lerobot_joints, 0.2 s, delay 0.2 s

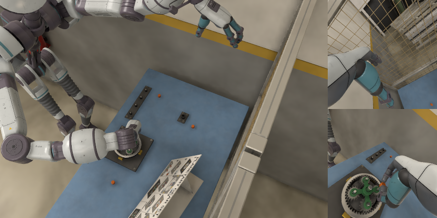R joints 93 38 -73 84 109 -77 -69, 723 -95 96, 0 2 -100, -33 94 2, 3, tips 24 40 133, 27 72 136, 9 56 79. L joints 127 8 -35 42 22 -100 15, 952 188 669, 7 17 -98, -98 -15 -10, 119, tips 21 14 152, 30 -130 154, 6 -130 154. Torso joints 483. Camera 1253 -597 1458, -31 45 -84, 83 56 -1
{"right_j1.pos": 93.1, "right_j2.pos": 38.2, "right_j3.pos": -73.4, "right_j4.pos": 84.3, "right_j5.pos": 109.4, "right_j6.pos": -77.1, "right_j7.pos": -69.4, "right_grip.pos": 3, "right_thumb_x.pos": 24.1, "right_thumb_y.pos": 40.0, "right_thumb_z.pos": 133.3, "right_index_x.pos": 27.1, "right_index_y.pos": 71.8, "right_index_z.pos": 135.9, "right_middle_x.pos": 8.6, "right_middle_y.pos": 55.9, "right_middle_z.pos": 78.6, "left_j1.pos": 126.8, "left_j2.pos": 8.0, "left_j3.pos": -34.9, "left_j4.pos": 42.0, "left_j5.pos": 21.7, "left_j6.pos": -100.3, "left_j7.pos": 15.1, "left_grip.pos": 100, "left_thumb_x.pos": 21.4, "left_thumb_y.pos": 13.5, "left_thumb_z.pos": 151.9, "left_index_x.pos": 29.9, "left_index_y.pos": -129.6, "left_index_z.pos": 153.6, "left_middle_x.pos": 5.8, "left_middle_y.pos": -130.1, "left_middle_z.pos": 154.5, "t1.pos": 482.9}

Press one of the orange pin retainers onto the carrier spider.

{"right_j1.pos": 91.7, "right_j2.pos": 37.8, "right_j3.pos": -73.6, "right_j4.pos": 83.5, "right_j5.pos": 108.4, "right_j6.pos": -76.6, "right_j7.pos": -70.6, "right_grip.pos": 0, "right_thumb_x.pos": 25.1, "right_thumb_y.pos": 44.5, "right_thumb_z.pos": 131.3, "right_index_x.pos": 27.9, "right_index_y.pos": 66.3, "right_index_z.pos": 132.9, "right_middle_x.pos": 8.7, "right_middle_y.pos": 55.4, "right_middle_z.pos": 78.8, "left_j1.pos": 126.9, "left_j2.pos": 8.0, "left_j3.pos": -34.9, "left_j4.pos": 41.9, "left_j5.pos": 21.7, "left_j6.pos": -100.3, "left_j7.pos": 15.1, "left_grip.pos": 100, "left_thumb_x.pos": 21.4, "left_thumb_y.pos": 13.5, "left_thumb_z.pos": 151.9, "left_index_x.pos": 29.9, "left_index_y.pos": -129.6, "left_index_z.pos": 153.6, "left_middle_x.pos": 5.8, "left_middle_y.pos": -130.1, "left_middle_z.pos": 154.5, "t1.pos": 482.9}
